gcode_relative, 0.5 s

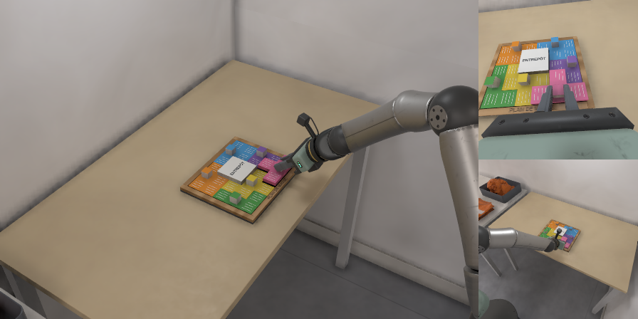R 647 -295 48, 74 0 -67, 1 -100 0, 21. Base. Camera 130 688 965, 43 -64 -63, -83 -55 -1

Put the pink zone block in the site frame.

G91 G1 X0.6 Y1.1 Z-7.9 A0.0 B0.0 C0.0 S0.0
